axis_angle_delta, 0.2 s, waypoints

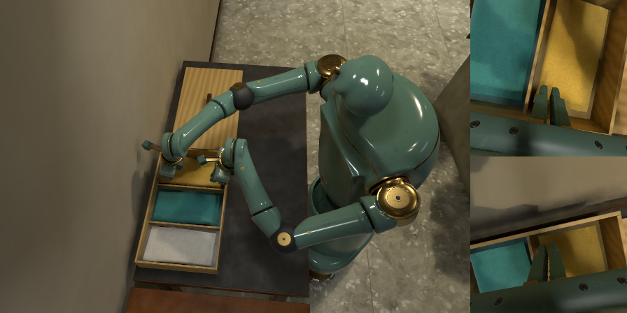R 720 -122 862, 29 -12 -95, -32 -95 2, 5. L 558 -66 863, 35 -14 -93, -32 -95 2, 6. Base. Camera 614 505 1958, -12 -50 -86, -97 23 0

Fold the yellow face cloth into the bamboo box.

right position: 0.3 -0.3 -1.0; rotation: 0.99 -0.16 0.00 1.1; gripper: 0.8
left position: -0.6 -0.1 -1.0; rotation: 0.97 -0.24 -0.04 0.2; gripper: 0.8
base: 0.0 0.0 0.0
